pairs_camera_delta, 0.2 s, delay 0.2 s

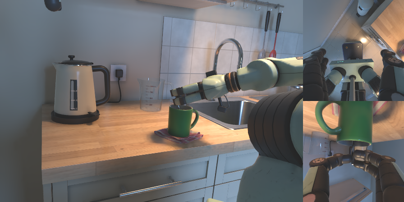R 81 -15 789, -84 21 50, -47 17 -86, 1, tips 0 -14 159, 15 9 160, -15 11 160. L -188 -144 282, -6 97 23, 35 -19 92, 152, tips 0 92 177, 15 -91 178, -15 -91 178. Camera 290, 6 -97 -23

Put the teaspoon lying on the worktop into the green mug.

R: position x=-1 y=+3 z=+1 rotation rx=-0.2 ry=+0.0 rz=-0.2 grip=-1 thumb thumb_x=+0 thumb_y=+3 thumb_z=-2 index index_x=+0 index_y=-2 index_z=-1 middle middle_x=+0 middle_y=-2 middle_z=-1
